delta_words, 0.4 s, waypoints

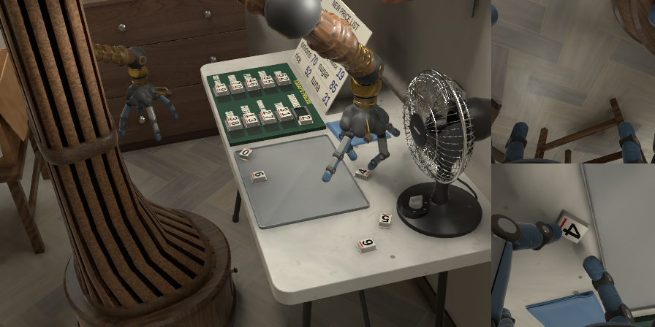R 247 983 1345, 0 100 0, -65 0 76, 43, tips 0 -31 179, 146 0 157, 0 31 179, -146 0 158. L -477 1207 1982, 0 100 0, 44 0 -90, 195, tips 0 110 179, 110 0 179, 0 -110 179, -110 0 179. Base. Camera 1774, -5 58 81, 100 8 0

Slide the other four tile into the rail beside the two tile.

R right 4 down 11 near 11 ccw 4 open 1t500500500i500500500m500500500r500500500 L right 0 tipaway 0 B500500500
